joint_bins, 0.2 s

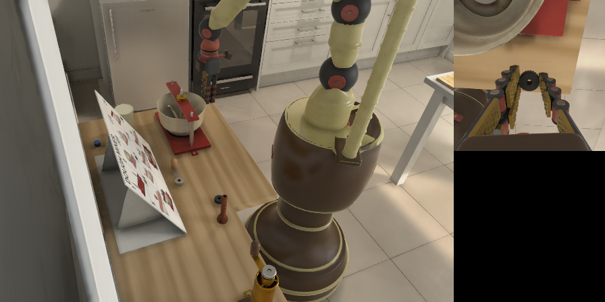R joints 12 6 31 108 0 35 -49, 485 -99 84, 0 0 -100, 59 -81 0, 28. Torso joints 148. Base. Camera 344 1164 912, 3 -75 -66, -99 -10 7

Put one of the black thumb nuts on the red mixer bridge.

127 124 121 125 130 142 68 0 128 128 128 128
